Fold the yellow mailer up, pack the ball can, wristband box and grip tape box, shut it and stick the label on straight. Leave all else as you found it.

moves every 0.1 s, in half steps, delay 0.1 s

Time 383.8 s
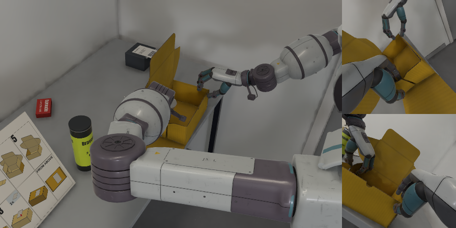C541 R544727552450583524423445533030t521533653i530582655m506584654e692645552 L498737510475596510464500407031t521468653i530416655m505416654e476648377

Rt500503501 L502444505
L508436520501500498500
L516448538502502494500
Rt501503500 L519466558505502493500e509486539
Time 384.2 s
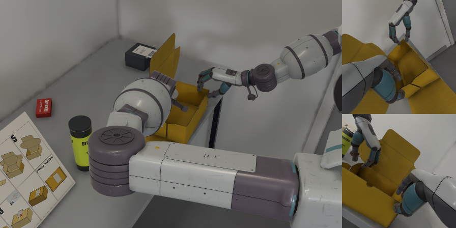C541 R544727552451583524423445533029t521533654i530582655m505584655e692645552 L499725512476596511464501407031t521468653i530416655m505416654e476642377

Rm502484496 L522480570505502493500
Rt502502499 L524490575505502493500
L526494575507502492500
L525494577507502492500e519514554
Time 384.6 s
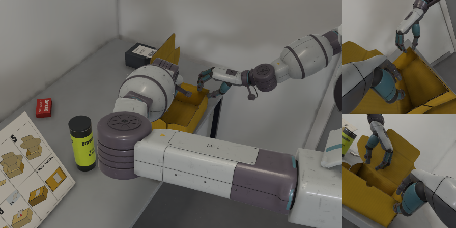C541 R545727552451584524423445533029t522533654i530582655m506584655e692645552 L505720526481597514463506407031t521468653i530416655m505416654e478642387

Rt500502499m500484496 L523496577507502492500
L526500575507502492500
Rm500484495 L526506573507502492500e527522555
L526508575506502494500
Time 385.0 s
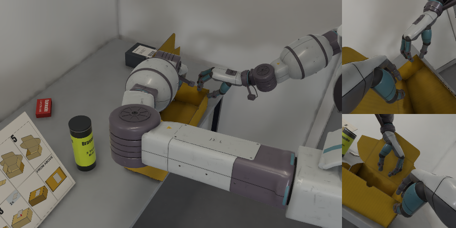C541 R544727552450583524423445533030t522532653i530582655m506583655e692645552 L511719542487597519462513408031t521468653i530416655m505416654e483646399

L525508577506502494500
Rt501504499m501484496 L528512576507502492500
L525512573509500493500e535530551
L523526566508500495500
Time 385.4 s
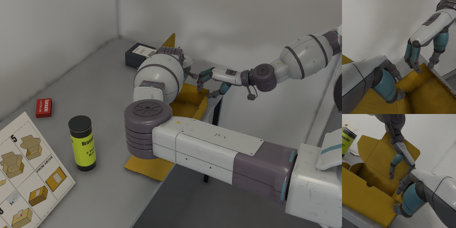C541 R544727552451584524423445533030t521533653i530582655m506583654e692646552 L518720557493597524462519410031t521468653i530416655m505416654e491652411

L518542556506502494500e540570536
L511566534
Rt500503500m501483496 L500580513
L496580505
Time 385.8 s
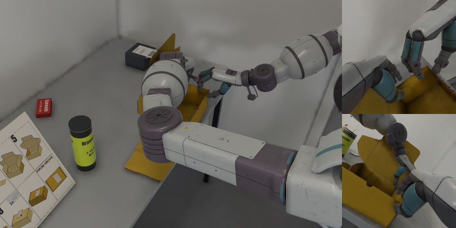C541 R544727552450583524423445533030t522533653i530582655m506584654e692646552 L522729567497596527462524411031t521468653i530416655m505416655e499664419

Rt500504500 L499578504
L499552504
hold
hold
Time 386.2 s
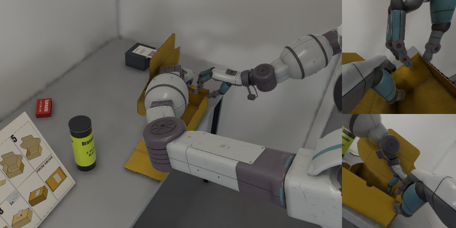C541 R544727552451584524423445533030t522533653i530582655m506584654e692645552 L522741567497596527462524411031t521468653i530416655m505416655e503673420

L497504503
Rm500482496
hold
L498506506
Rm501482496 L497506508
hold
